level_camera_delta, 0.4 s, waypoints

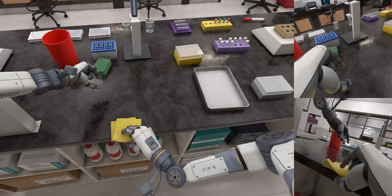R -79 555 244, -67 62 40, -26 -71 66, 12, tips 15 27 124, 15 64 126, 6 43 75, -10 40 66, -22 39 60. L -196 478 445, 50 85 16, 0 18 -98, 17, tips 15 -24 124, 15 -69 125, 6 -44 74, -10 -40 66, -21 -39 60. Camera 564, 0 80 60, 100 0 0

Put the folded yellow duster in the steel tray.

R501497495500500500489t500507500i501490500m500500500r500500500l500500500 L500500500500500500501t500500500i500500500m500500499r500500500l500500500
